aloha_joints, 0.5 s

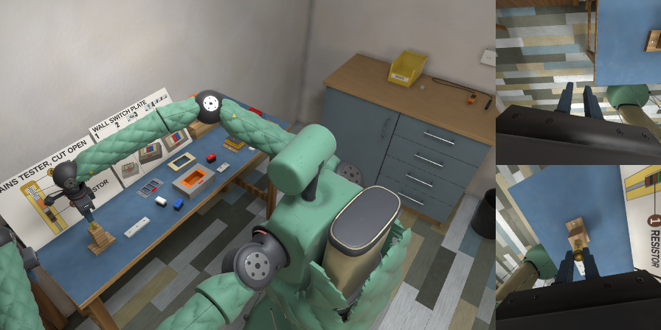R joints 122 -23 -112 64 -48 76 168, 649 474 991, 0 0 -100, 100 -5 0, 18. L joints 126 94 -107 106 92 -108 3, 552 723 983, 0 0 -100, -18 -98 0, 20. Torso joints 505. Camera -308 646 1987, 51 -52 -69, -72 -70 0
[2.192, 1.643, -1.873, 1.856, 1.611, -1.880, 0.049, 0.19, 2.131, -0.393, -1.948, 1.119, -0.832, 1.321, 2.936, 0.16, 0.505]

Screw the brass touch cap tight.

[2.192, 1.643, -1.873, 1.857, 1.611, -1.881, 0.050, 0.19, 2.130, -0.393, -1.948, 1.121, -0.832, 1.321, 2.937, 0.28, 0.505]
